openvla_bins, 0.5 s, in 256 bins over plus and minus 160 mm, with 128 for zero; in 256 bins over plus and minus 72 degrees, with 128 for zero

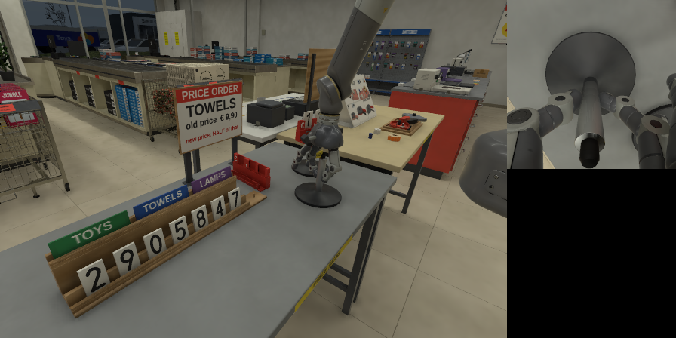R 224 16 872, -3 90 43, -50 -38 78, 17, tips 0 -23 175, 30 99 175, 0 17 177, -30 96 176. Base. Camera 1289, 2 -90 -43

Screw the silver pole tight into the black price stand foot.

129 128 128 126 224 173 4 128 128 128 128 128 128 128 128 128 128 128 128 128 128 128
